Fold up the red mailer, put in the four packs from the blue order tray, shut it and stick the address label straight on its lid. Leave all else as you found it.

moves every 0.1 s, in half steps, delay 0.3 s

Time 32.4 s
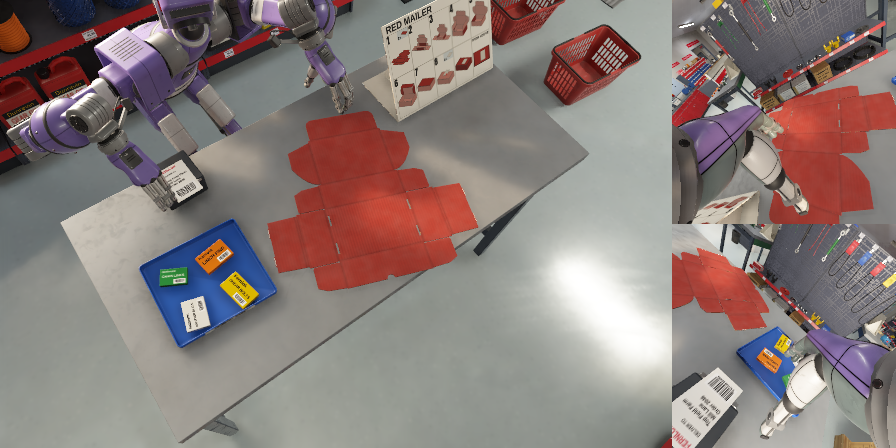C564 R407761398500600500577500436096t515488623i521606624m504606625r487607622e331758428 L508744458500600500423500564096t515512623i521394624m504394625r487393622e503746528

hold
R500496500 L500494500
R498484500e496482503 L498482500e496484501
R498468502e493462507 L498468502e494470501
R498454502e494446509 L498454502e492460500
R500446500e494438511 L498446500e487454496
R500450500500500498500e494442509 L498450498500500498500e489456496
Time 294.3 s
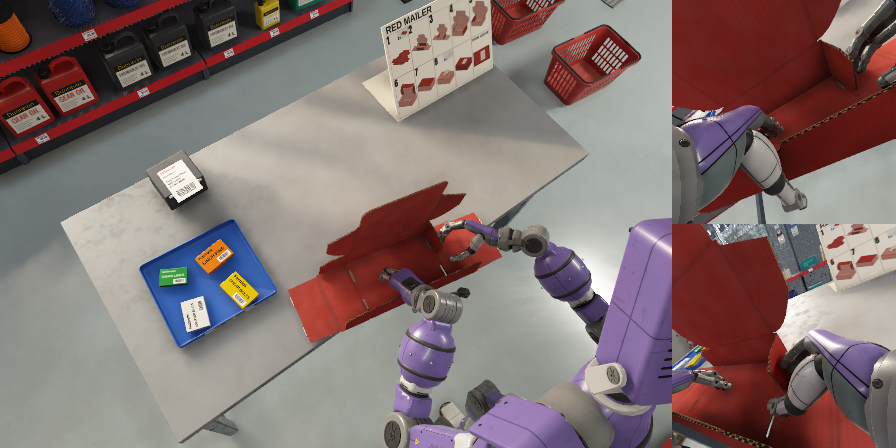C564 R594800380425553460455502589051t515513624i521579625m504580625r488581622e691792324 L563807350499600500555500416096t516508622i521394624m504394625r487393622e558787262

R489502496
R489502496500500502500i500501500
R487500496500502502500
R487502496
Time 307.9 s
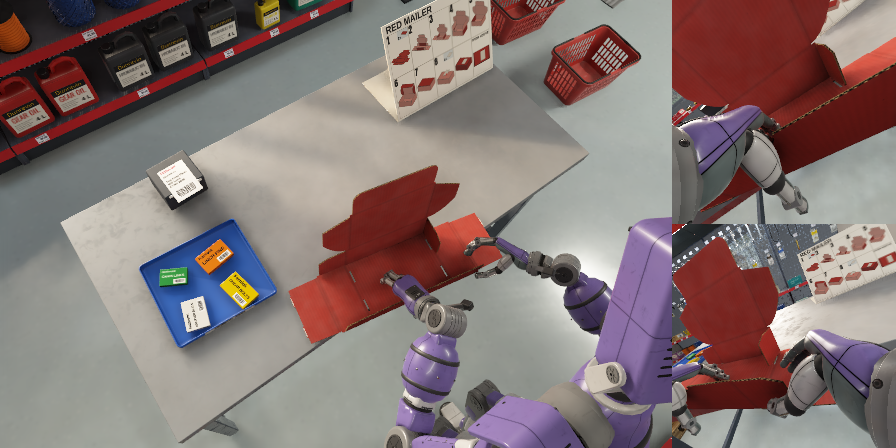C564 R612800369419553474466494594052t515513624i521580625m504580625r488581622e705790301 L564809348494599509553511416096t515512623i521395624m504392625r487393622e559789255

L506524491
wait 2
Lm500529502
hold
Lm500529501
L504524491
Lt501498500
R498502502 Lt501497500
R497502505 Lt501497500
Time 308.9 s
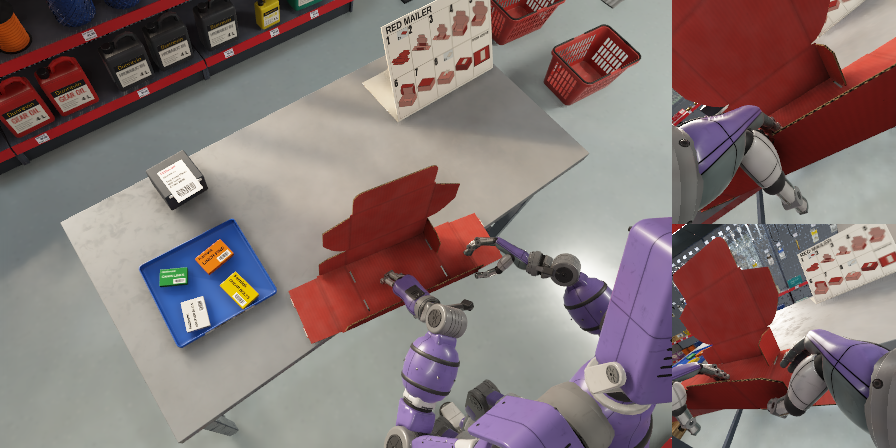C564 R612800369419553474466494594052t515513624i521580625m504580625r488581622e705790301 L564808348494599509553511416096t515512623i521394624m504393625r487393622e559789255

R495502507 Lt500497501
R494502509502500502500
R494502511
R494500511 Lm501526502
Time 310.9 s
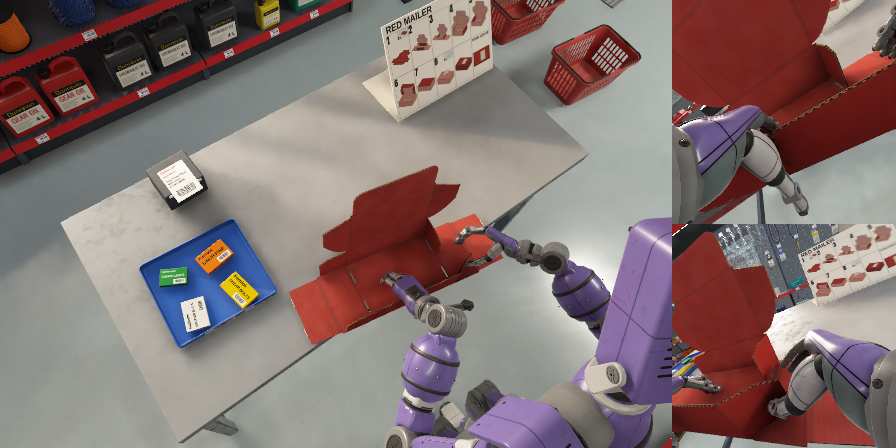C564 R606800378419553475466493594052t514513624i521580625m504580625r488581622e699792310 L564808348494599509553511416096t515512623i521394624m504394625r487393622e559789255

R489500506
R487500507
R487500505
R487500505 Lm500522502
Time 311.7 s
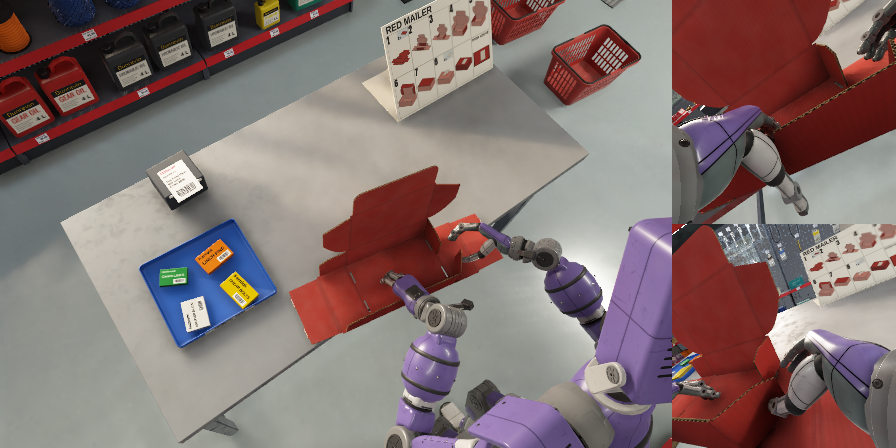C564 R602800380419553475466493594051t515514625i521580625m504580625r488581622e695793312 L564808348494599509553511416096t515512623i521394624m504395626r487393622e559789255

R488500500
R488500500t501501500
R488500502t502501501
R488500502
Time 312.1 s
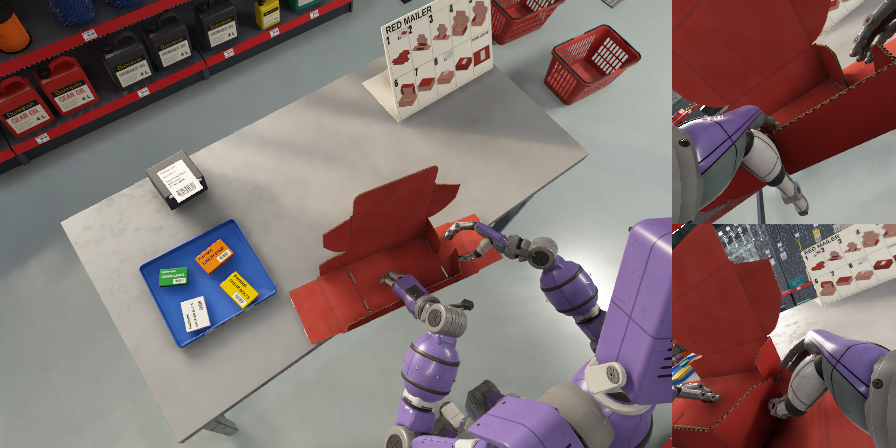C564 R599800381419552475466493594051t515514624i521580625m504580625r488581622e693794313 L564808348494599509553511416096t515512623i521394624m504395626r487393622e559789255

R488500500 Lm500520501
R487502498
R487502498 Lm500520502
R485500499t501501500
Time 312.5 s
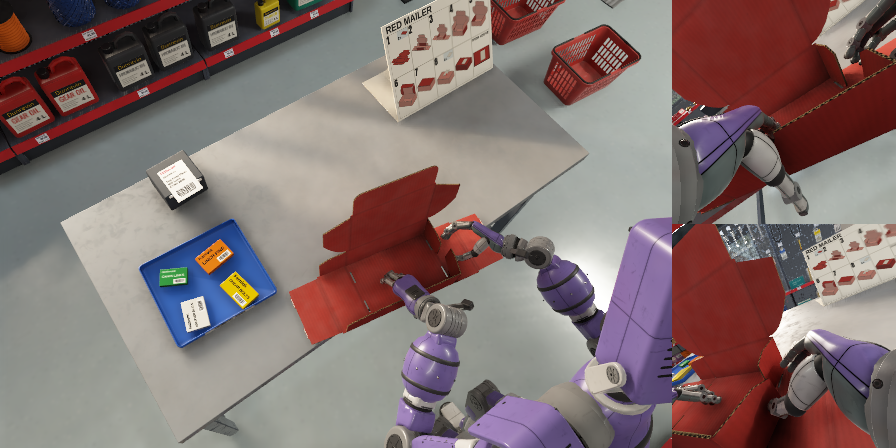C564 R597800381419553475466493594052t515513624i521580625m504580625r488581622e691794314 L564808348494599509553511416096t515512623i521394624m504395625r487393622e559789255

R485500499
R487502496 Lm501520502
R487502496e494502501
R485502497e499500504 Lm501519502
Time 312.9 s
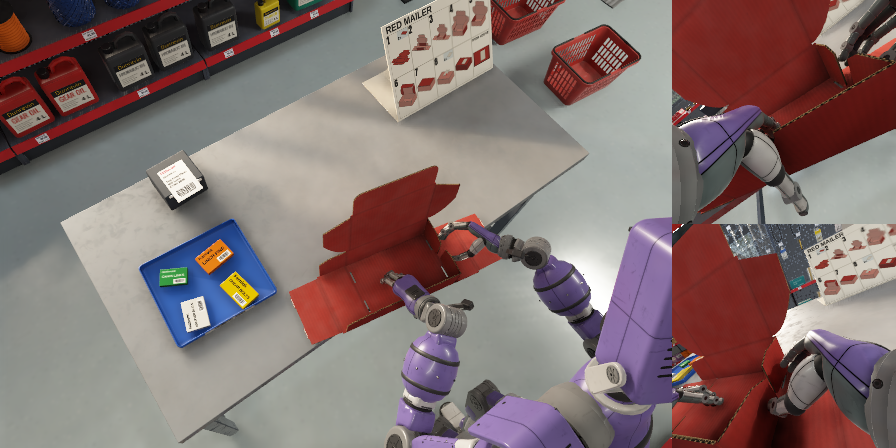C564 R594800380419553475466493594051t516514625i521580625m504580625r488581622e688795314 L564808348494599509553511416096t515512623i521394624m504394625r487393622e559789255

R487502496t500499500e501498506
R487502496
R489502494
R489500494t499500500i500501500
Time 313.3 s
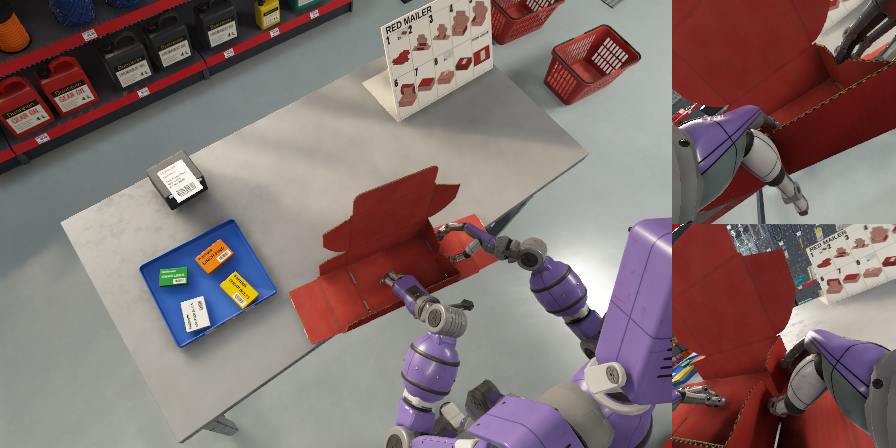C564 R592800380419552475466493594051t516514625i521580625m504580625r488581622e687795314 L564808348494599509553511416096t515512623i521394624m504394625r487393622e559789255

R491500494 Lm500519503
R491500494t499499500
R488502492t500499500e500500500
R488502492e505500505
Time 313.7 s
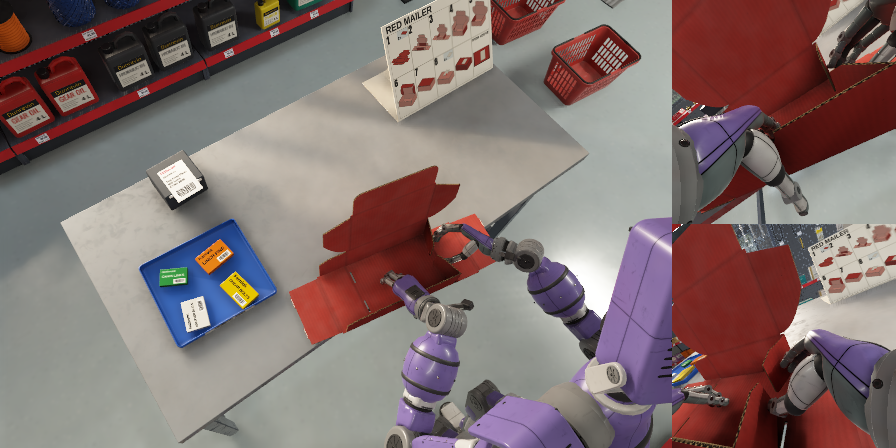C564 R590800379419553475466493594051t515514624i521580625m504580625r488581622e686795314 L564808348494599509553511416096t515512623i521394624m504394625r487393622e559789255

R491502494i500500501e507498507 Lm500519502
R493500495e507498507
R493500497t501499500
Ri500499500
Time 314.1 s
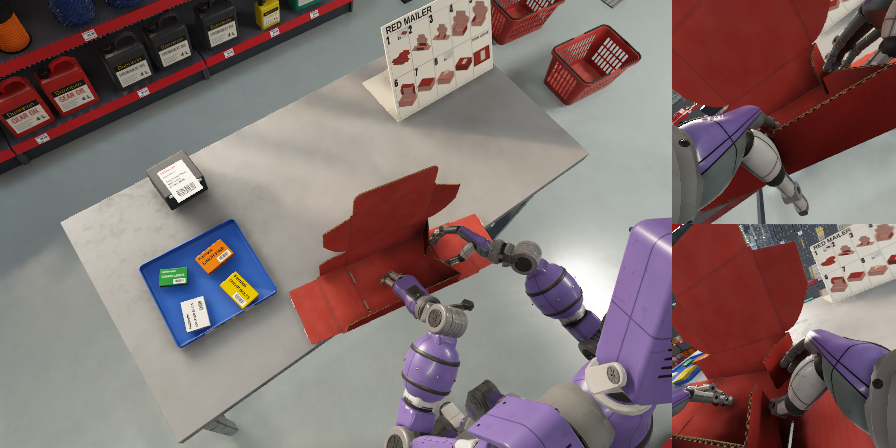C564 R588800377419553475466493594052t514514624i521581625m504580625r488581622e686795314 L565808348494599509553511416096t515512623i521394624m504394625r487393622e559789255

Lm500518502
hold
Lm501518503
R505500503i500500499
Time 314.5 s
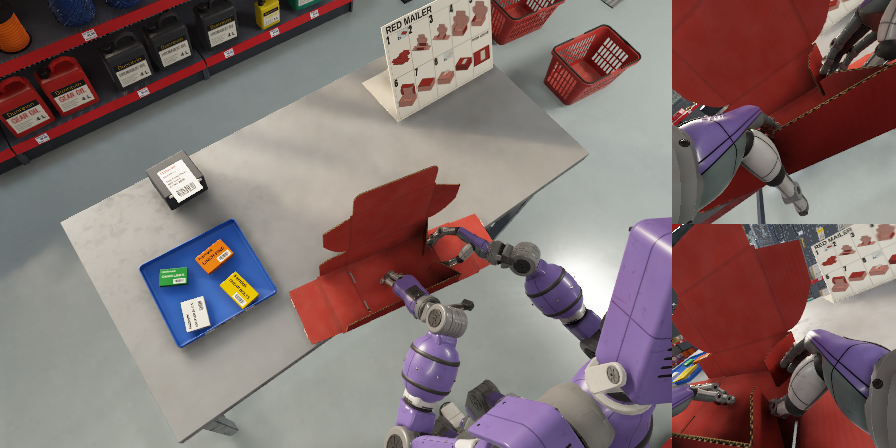C564 R587800376419553475466493594052t514513624i521581626m504580625r488581622e687795315 L565808348494599509553511416096t515512623i521394624m504394625r487393622e559789255

R514498507498500500500t502499500
R529498511
R540500515496498503500
R546500515 Lm500518502
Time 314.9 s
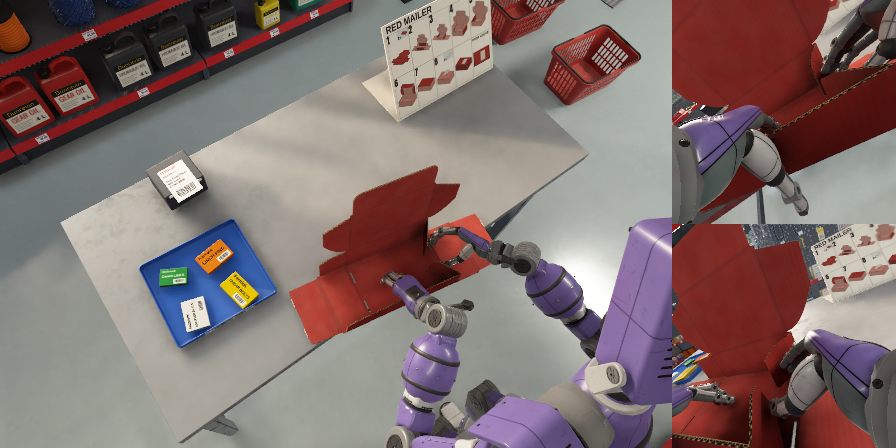C564 R588800376419552475466493594051t515513624i521579625m504580625r488581622e687795315 L564808348494599509553511416096t515512623i521394624m504394625r487393622e559789255

R548500517498498502500 Lt499500499
R547500513496498503500t499501500 Lt499501499
R545500513496498503500 Lt499502499
R545502513497498505500 Lt500503498
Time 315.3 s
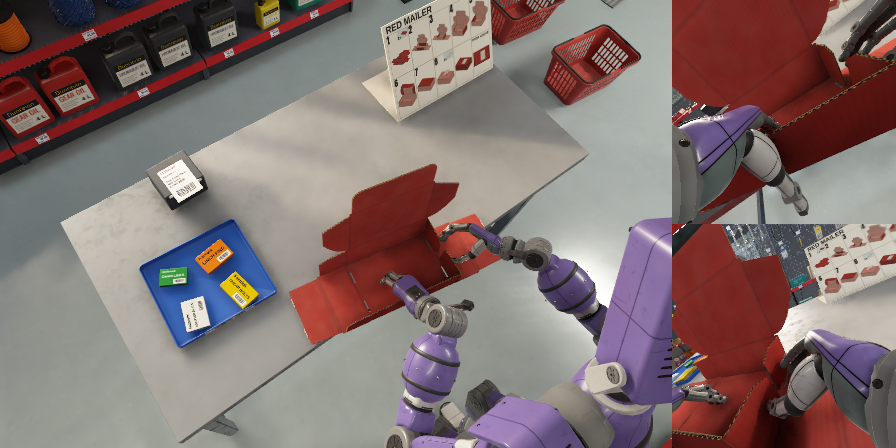C564 R596799379418551473466494594052t516513624i521580625m504580625r488581622e695792318 L565808348494599509553511416096t515512623i521394624m504394625r487393622e559789255

R547502513497498505500
R549504511495496505500 Lt500501499m500517502
R549500511495496507500 Lt500501500
R551500512495498507500
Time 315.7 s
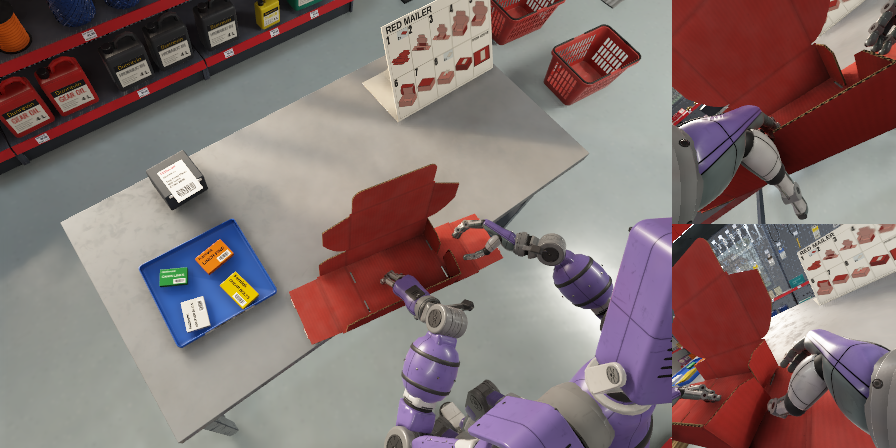C564 R606799382417548471464496593052t515513624i521580625m504580625r488581622e705788319 L565808348494599509553511416096t514516621i521394624m504394625r487393622e559789255

R549500513495498507500
R547500511495498507500 Lt501498502
R549502509495498507500 Lt501496502
R549500509495498507500 Lt501496502
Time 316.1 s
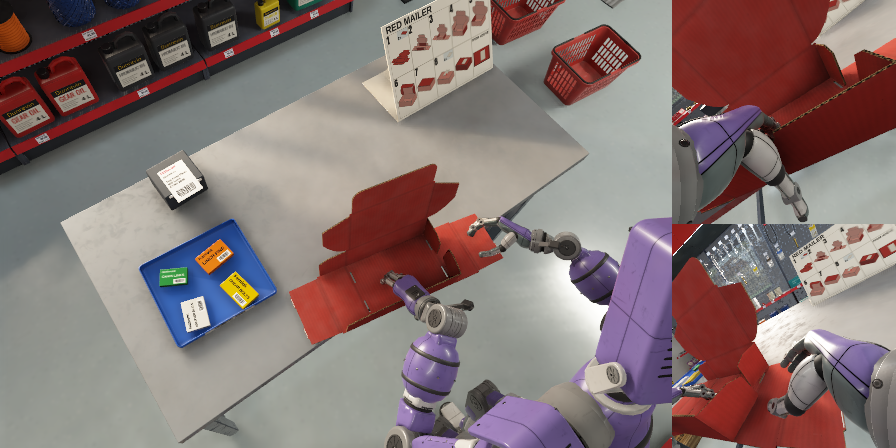C564 R617799384416543468463497593052t515513624i521580625m504580625r488581622e713784320 L565808348494599509553511416096t514517620i521394624m504394625r487393622e559789255

R545500509495496507500
R547502511493496507500 Lt500498501
R549506511494496509500
R549512509492496512500 Lm501517503
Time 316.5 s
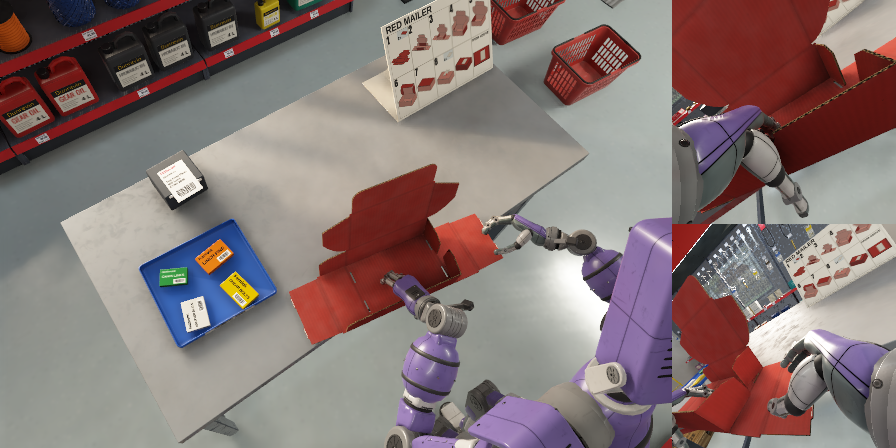C564 R627798386414537465461498592052t515513624i521580625m504580625r488581622e717781318 L565808348494599509553511416096t515513623i521394624m504394625r487393622e559789255

R546518507493496514500
R536526505493498516500 Lt500501500
R525540501491498516500
R514548499491498516500
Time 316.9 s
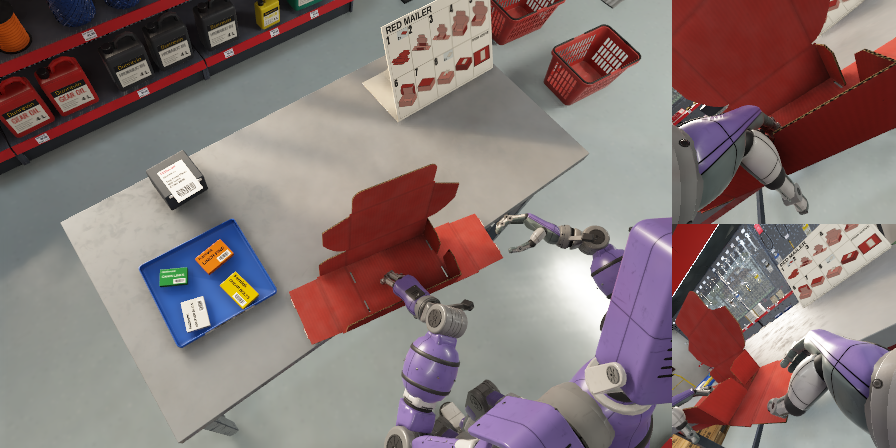C564 R638800388413529461459500591052t515513624i521580625m504580625r488581622e717782316 L565808348494599509553511416096t515512623i521394624m504394625r487393622e559789255

R504550499495498513500
R493552497494498511500
R485546495494500509500
R476534491497500507500
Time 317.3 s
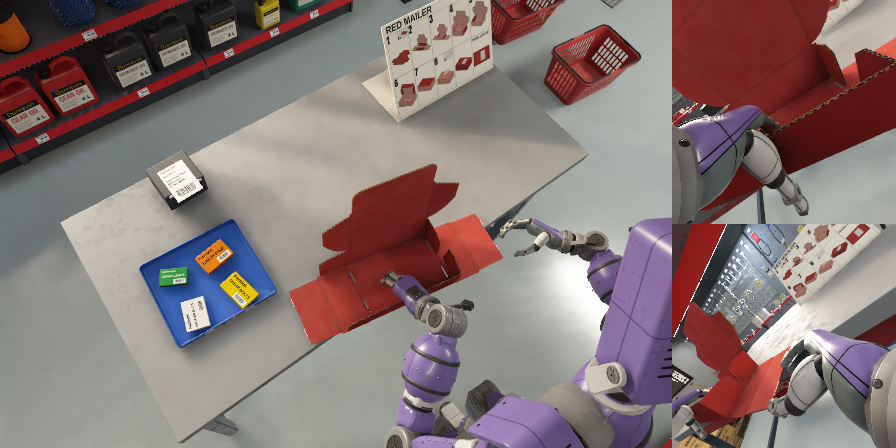C564 R643807388411516458458500591052t515513624i521580625m504580625r488581622e712785316 L565808348494599509553511416096t515513623i521394624m504394625r487393622e559789255

R464520485499500504500
R458508484 Lm500517502
R456502482
R460502484
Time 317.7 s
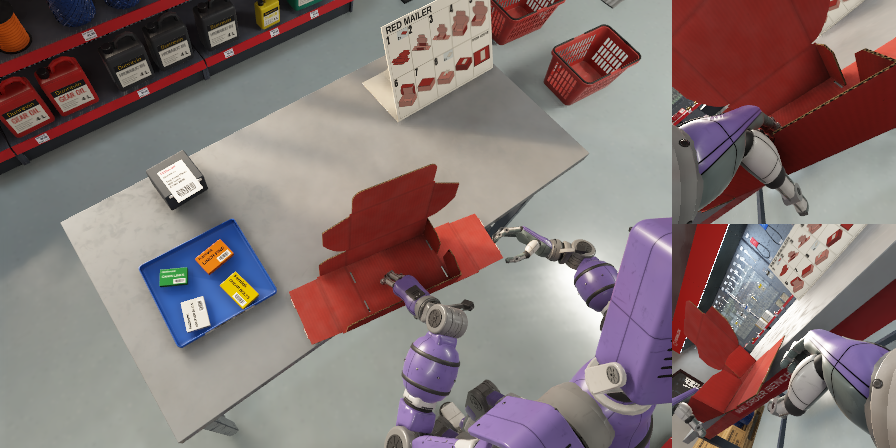C564 R639816386410509457457499590052t515513624i521580625m504580625r488581622e705789317 L565808348494599509553511416096t515513623i521394624m504394625r487393622e560789255

R469502486 Lt499500500
R480502492
hold
hold
